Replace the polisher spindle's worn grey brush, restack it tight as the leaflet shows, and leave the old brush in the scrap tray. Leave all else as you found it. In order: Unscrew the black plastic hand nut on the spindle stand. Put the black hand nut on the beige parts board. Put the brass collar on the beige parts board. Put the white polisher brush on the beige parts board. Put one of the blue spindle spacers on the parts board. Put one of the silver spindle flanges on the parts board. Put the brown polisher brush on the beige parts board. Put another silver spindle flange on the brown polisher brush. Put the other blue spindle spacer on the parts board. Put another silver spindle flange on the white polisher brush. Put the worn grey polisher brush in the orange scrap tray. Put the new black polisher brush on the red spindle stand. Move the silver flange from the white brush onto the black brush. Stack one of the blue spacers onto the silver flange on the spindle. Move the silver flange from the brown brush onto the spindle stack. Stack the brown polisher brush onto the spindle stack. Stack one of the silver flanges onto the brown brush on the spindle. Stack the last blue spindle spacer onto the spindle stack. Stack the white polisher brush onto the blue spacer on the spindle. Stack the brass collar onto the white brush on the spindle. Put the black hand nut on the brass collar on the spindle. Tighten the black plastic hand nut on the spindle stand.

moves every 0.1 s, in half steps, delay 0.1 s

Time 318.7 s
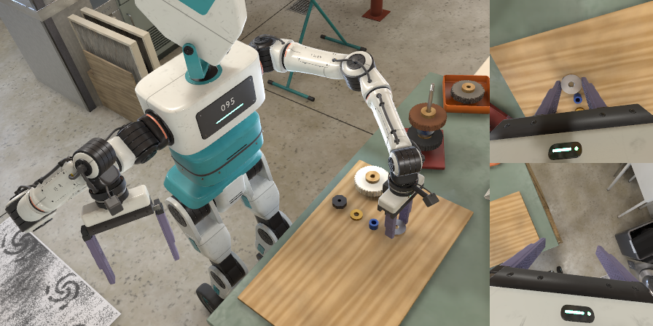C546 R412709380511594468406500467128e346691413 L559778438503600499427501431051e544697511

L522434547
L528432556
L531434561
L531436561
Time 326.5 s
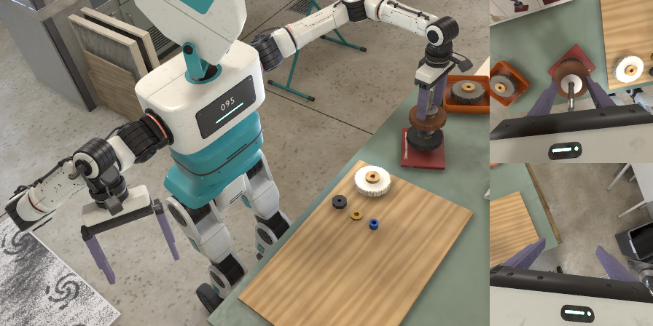C546 R412709380511594468406500467128e346691413 L597749519502600499427501431072e553688579

L500462500
L498450498
L498442498
L500438502
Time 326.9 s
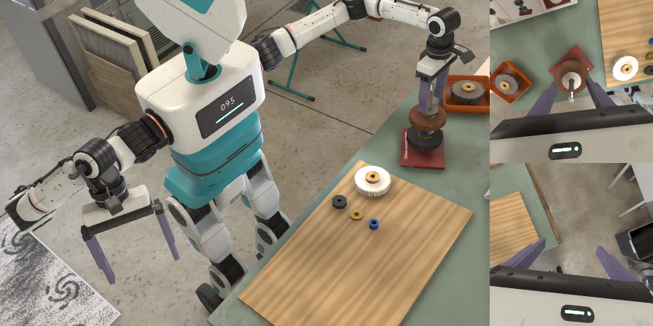C546 R412709380511594468406500467128e346691413 L597742519502600499427501431072e553686578

L501438504e494472489
L500440502
L500444500
L499456494
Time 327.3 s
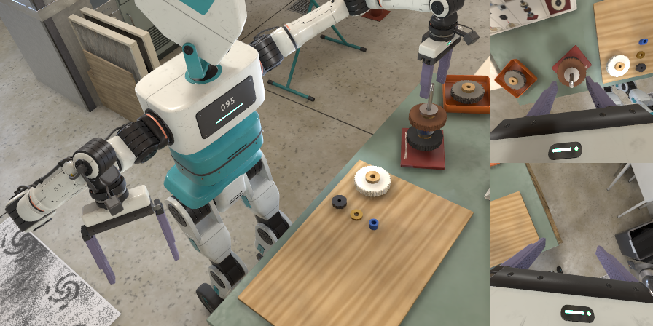C546 R412709380511594468406500467128e346691413 L597728519503600499427501431072e552681576

L493466487
L480480469
L466490454
L457496437
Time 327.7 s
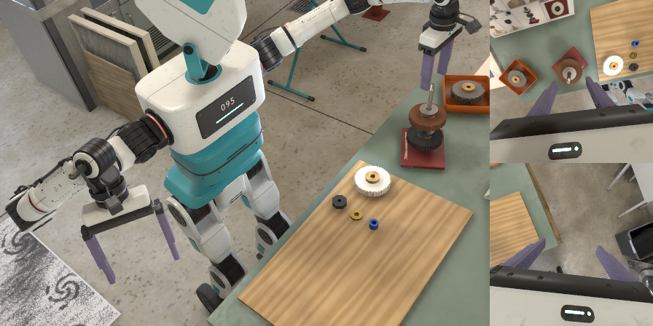C546 R412708380511594468406500467128e346691413 L595720516503600499427501431072e552677572

L453500428e500482467
L450506426e499482465
L449514431498500500497e499490465
L450530435
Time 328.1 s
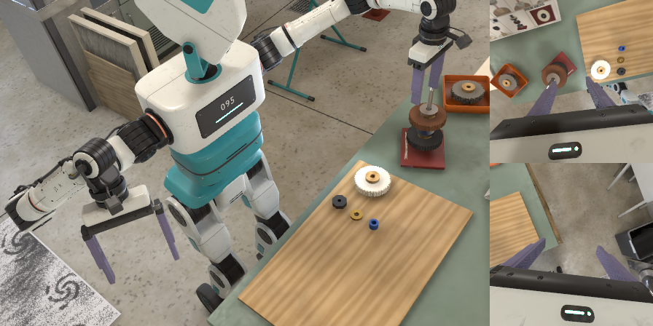C546 R412708380511594468406500467128e346691413 L585720501503600499427502431072e552674564

L453544438500500500504
L456554442
L458560445498500500497
L463562446
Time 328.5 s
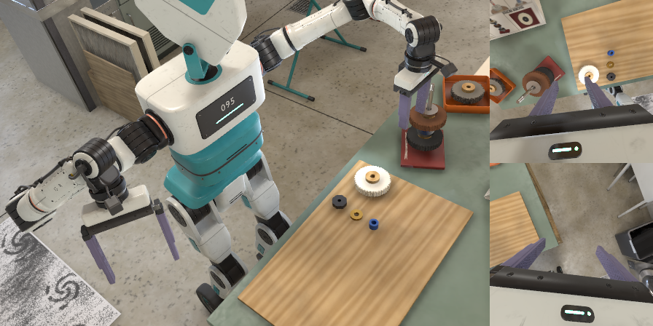C546 R412708380511594468406500467128e346691413 L574729487503600500427502431066e553675557

L465560446498500502497e503508463
L464558444
L464558442500500500497
L462558444
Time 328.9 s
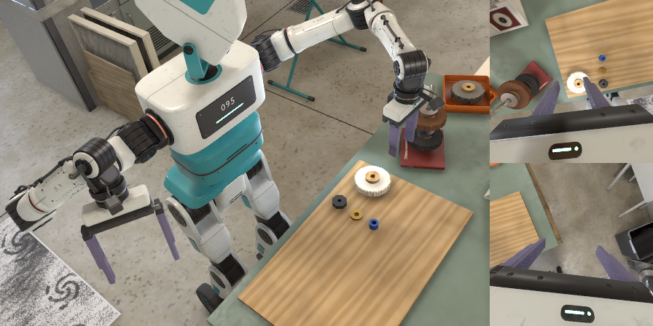C546 R412708380511594468406500467128e346691413 L566742475502600499427501431060e554677549

L463556448498500500497
L463558448
L465562446498500500497e493518446
L464562444
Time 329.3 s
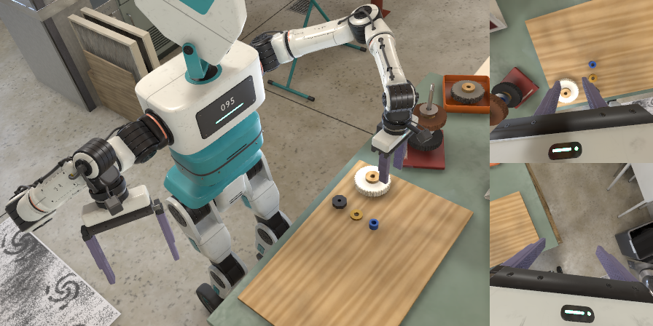C546 R412709380511594468406500467128e346691413 L557755463502600499428501431054e553682537

L463560446
L461560451
L465558456
L476554470
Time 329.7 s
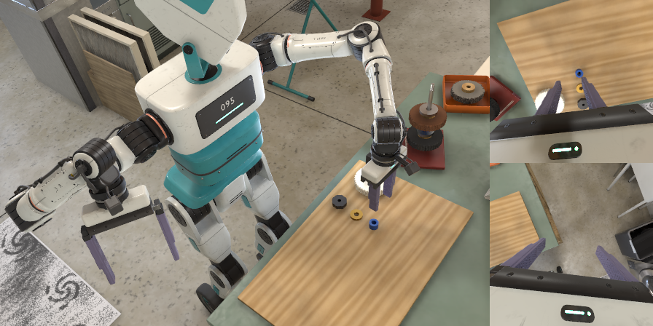C546 R412709380511594468406500467128e346691413 L549769451502600499428501431051e551687525

L489550484500500498503
L495546495e498518490
L498540500e499512496
L500532500e500510498
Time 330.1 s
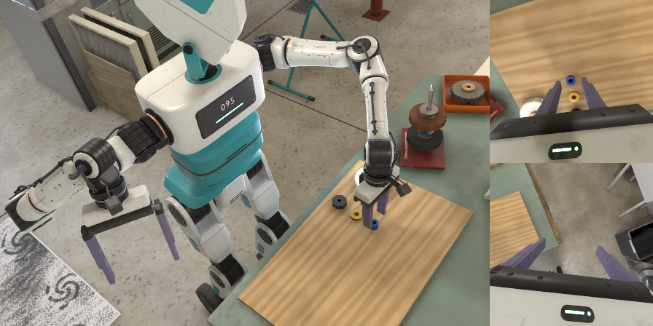C546 R412708380511594468406500467128e346691413 L545781447503600500428502431051e549693519

L500526500498500500495
L500518500
L500516500
L500512500500500500505
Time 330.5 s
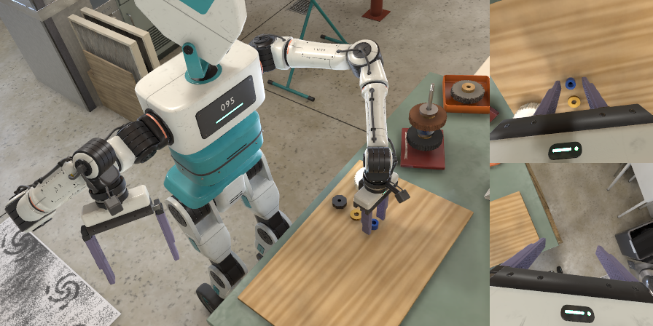C546 R412708380511594468406500467128e346691413 L545787447503600499428501431054e549695519

L500508502
L502504502
hold
L500500500
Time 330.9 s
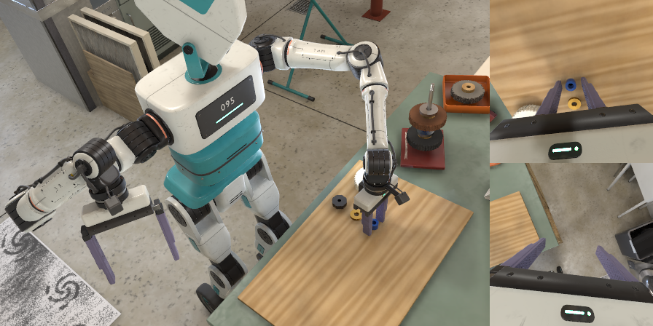C546 R412709380511594468406500467128e346691413 L545788447503600499428501431049e549697519

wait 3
L500500500500500500494
hold
hold
L500500500500500500494
L500500500500500500494
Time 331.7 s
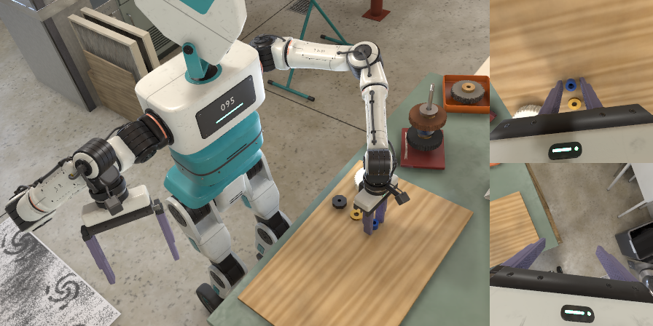C546 R412709380511594468406500467128e346691413 L545788447503600499428501431043e549697519

L500500500500500500494
L500500500500500500494
L500500500500500500494
L500500500500500500494
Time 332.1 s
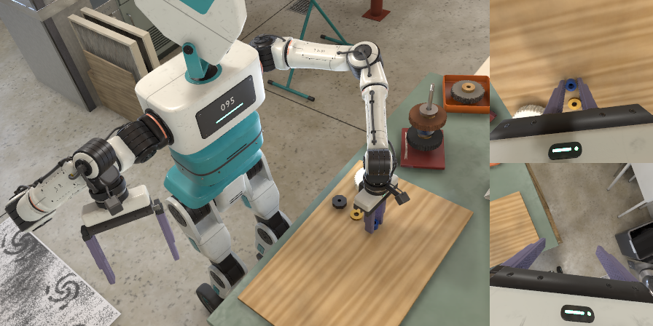C546 R412709380511594468406500467128e346691413 L545788447503600499428501431031e549697519

L500500500500500500494
hold
hold
L500500500500500500494
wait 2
L500496500
L498488500
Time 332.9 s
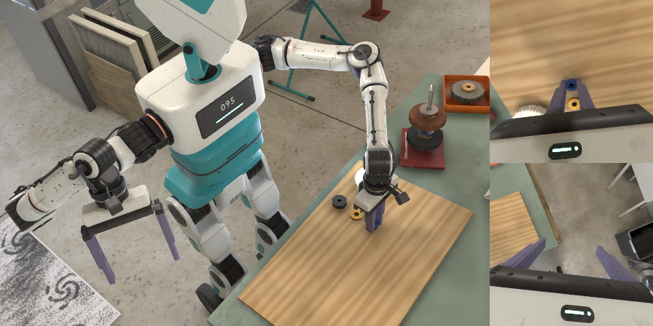C546 R412709380511594468406500467128e346691413 L545788447503600499428501431025e549697519

L498476500
L498466500
L498452500
L501442506
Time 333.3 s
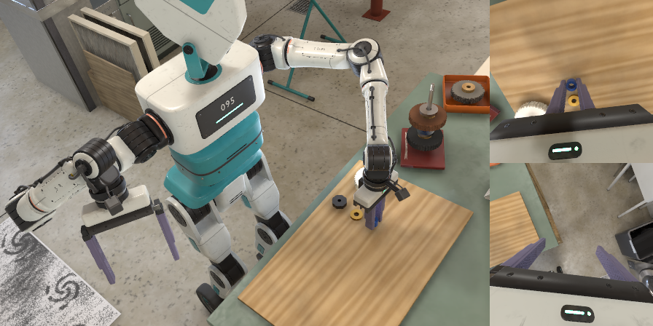C546 R412709380511594468406500467128e346691413 L545784447503600498428501431025e549694520

L511436514e502464520
L519436525e506464529
L528436537e510468541
L536436548e512472551
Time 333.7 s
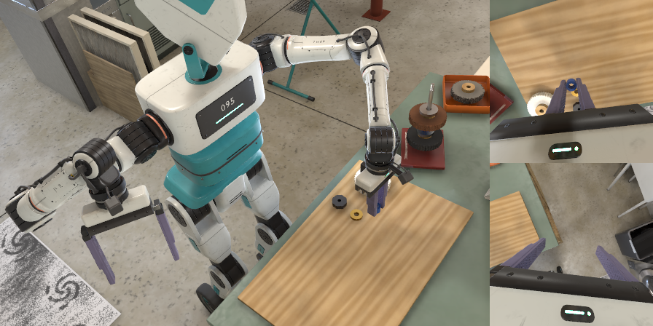C546 R412709380511594468406500467128e346691413 L547770450503600498428501431025e550687524

L540438555e511474555
L540440557
L540440557
L538440558
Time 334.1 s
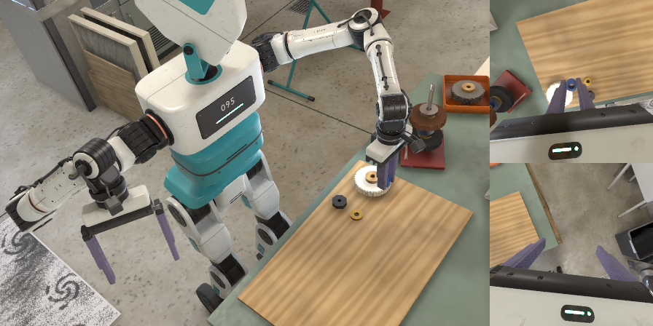C546 R412709380511594468406500467128e346691413 L556756462503600498428501431025e553681537

L542440559
L544438558e499480547
L542438557e497480544
L540440557e496484542
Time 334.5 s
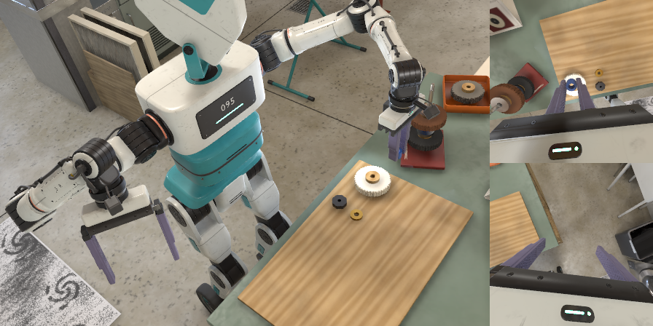C546 R412708380511594468406500467128e346691413 L565743474503600498427500431025e554678549

L541442559
L541440559
L541440559
L542442557
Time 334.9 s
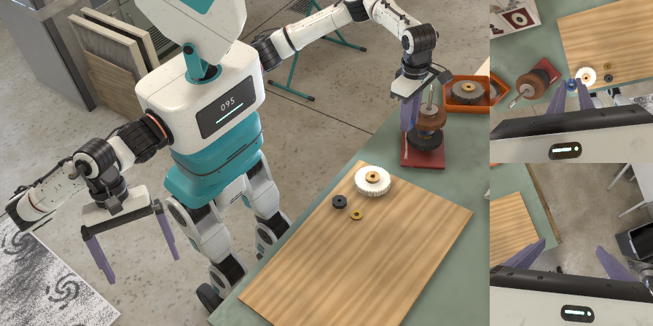C546 R412709380511594468406500467128e346691413 L574729487502600498428500431025e553675558

L542454557
L540468557502500500500e495494524
L540484557e495498527
L538494558e498504529
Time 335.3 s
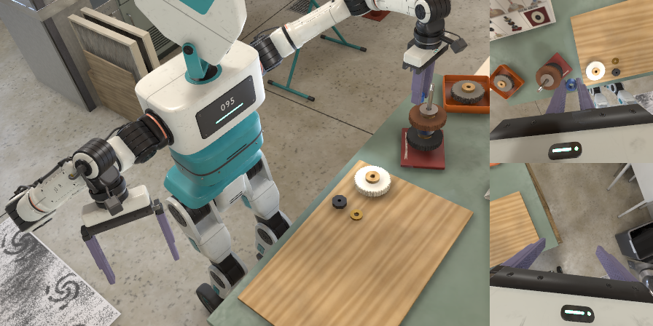C546 R412709380511594468406500467128e346691413 L583719500502600498427501431025e552674564

L538500558
L538500556
L535500550
L531504541
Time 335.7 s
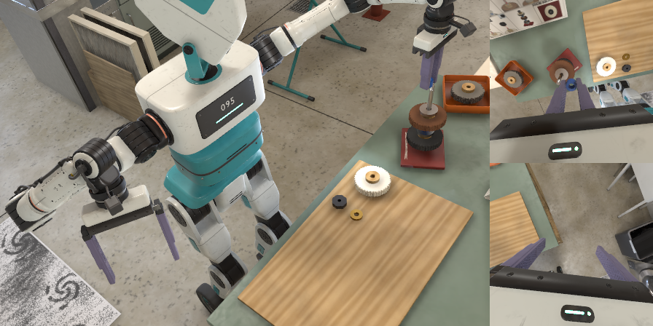C546 R412709380511594468406500467128e346691413 L592718513502600499427501431025e552676571

L522508526
L511512512
L505514503
L502514500
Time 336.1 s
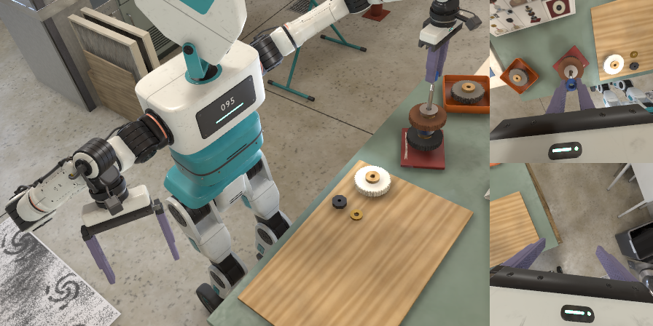C546 R412709380511594468406500467128e346691413 L596720519502600499427501431025e552678573

L500510500
L500506500
hold
hold
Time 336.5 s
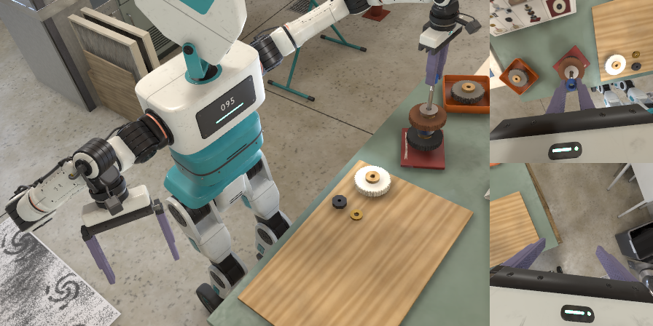C546 R412709380511594468406500467128e346691413 L597722519503600499427501431025e552679574

L500500498
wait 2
L502502500
L504504499
L504506499
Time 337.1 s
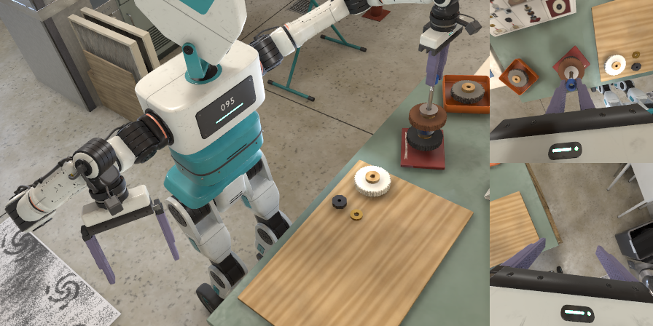C546 R412709380511594468406500467128e346691413 L597722519503600499427501431025e552679574

L502508502
L500508502
L500508500
L500510500
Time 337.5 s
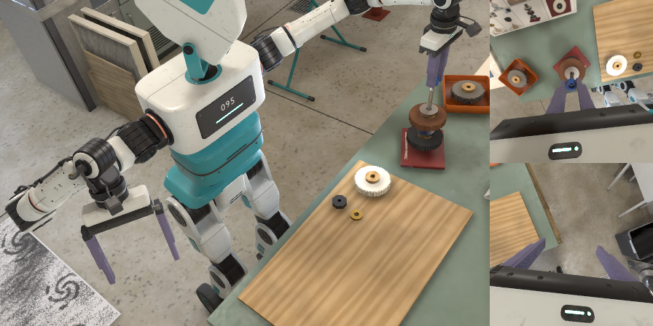C546 R412709380511594468406500467128e346691413 L597724519503600499428501431025e552679574

L500510500
L498510500
L498510500
L500512498
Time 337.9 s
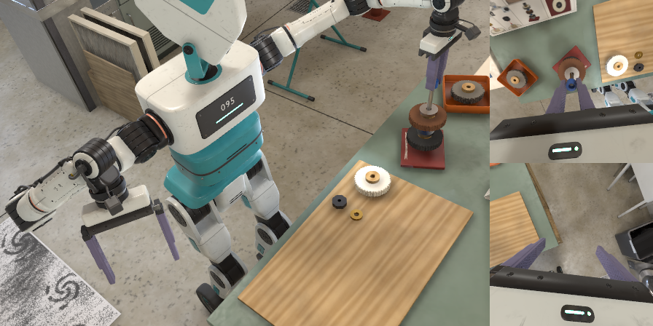C546 R412709380511594468406500467128e346691413 L597726519503600499427501431025e553680575

L500512498
L500512500
L500512500
L500514500
